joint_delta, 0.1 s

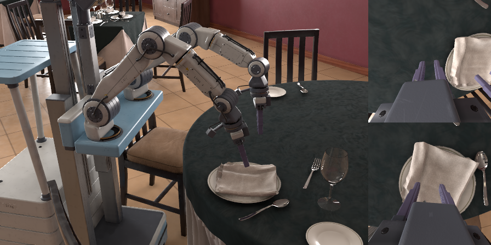R joints 2 35 100 18 32 -35, 790 -164 96, 25 16 -95, 33 -94 -7, 44. L joints -15 48 67 5 60 24, 827 22 121, 7 -10 -99, 19 -98 11, 20. Torso joints 621. Camera 914 -1396 839, -24 87 -44, 97 25 -4

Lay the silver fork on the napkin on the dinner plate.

R492564387522495433500 L535439588455490457500
